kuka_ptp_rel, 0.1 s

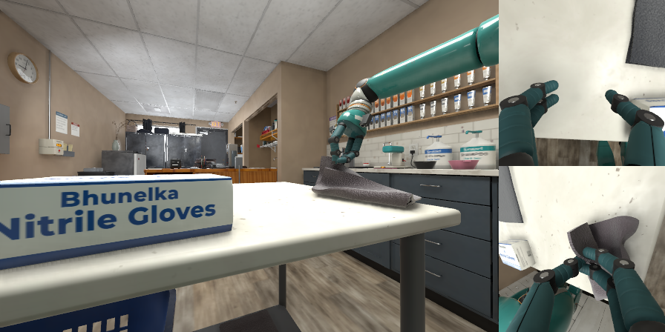R joints 143 98 -113 77 -41 88 -87, 518 -404 949, 0 50 -86, 1 -86 -50, 0, tips 0 -2 145, 12 10 148, -12 0 144. L joints 121 94 -64 118 -81 92 -36, 498 291 971, 29 0 -96, 1 -100 0, 70, tips 0 44 146, 12 -42 147, -12 -43 147. Torso joints 335. Head -20 0. Camera 174 -30 929, 94 -33 0, -33 -94 0

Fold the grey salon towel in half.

R: PTP_REL {A1 1.41, A2 -0.46, A3 0.47, A4 2.71, A5 -3.40, A6 0.02, A7 3.70}
L: GRIP(69.7)
